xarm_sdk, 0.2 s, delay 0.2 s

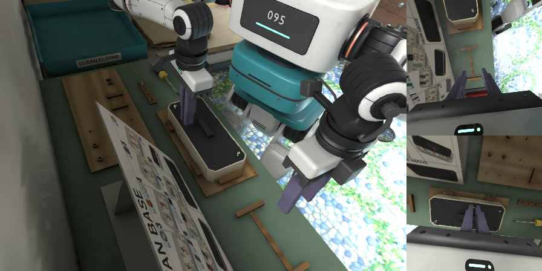R 392 -51 92, -1 -1 -100, -33 -94 1, 8. L 443 281 154, 0 0 -100, -94 33 0, 45. Base. Camera 765 289 583, -54 -40 -74, -67 74 9
right.set_servo_cartesian([392.3, -50.8, 91.8, 179.5, 0.2, -19.4])
right.set_gripper_position(54)
left.set_servo_cartesian([443.1, 281.1, 154.4, -179.9, 0.2, -109.2])
left.set_gripper_position(301)
base.move(0.0, 0.0, 0.0)

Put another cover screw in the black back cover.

right.set_servo_cartesian([414.2, 26.8, 92.6, 180.1, -0.1, -19.4])
right.set_gripper_position(0)
left.set_servo_cartesian([443.0, 281.1, 154.2, -180.0, 0.1, -109.2])
